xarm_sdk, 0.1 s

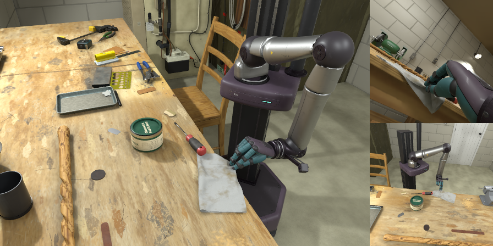R 449 65 812, 62 -63 -47, 33 -33 88, 0, tips 14 40 126, 24 50 126, 6 52 126, -10 43 56, -22 42 51. Camera 1119 196 1439, -74 -34 -57, -42 91 1
arm.set_servo_cartesian([449.0, 65.5, 811.8, 118.1, 0.0, 44.8])
arm.set_gripper_position(0)
arm.move_thumb(14.0, 40.4, 125.8)
arm.move_index(24.0, 49.8, 125.6)
arm.move_middle(5.7, 51.9, 126.5)
arm.move_ring(-10.5, 42.7, 55.9)
arm.move_little(-21.9, 41.7, 51.1)

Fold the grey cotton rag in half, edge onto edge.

arm.set_gripper_position(434)
arm.move_thumb(15.0, 0.4, 125.8)
arm.move_index(28.0, 91.8, 127.6)
arm.move_middle(6.7, 91.9, 128.5)
arm.move_ring(-10.5, 40.7, 63.9)
arm.move_little(-20.9, 39.7, 56.1)
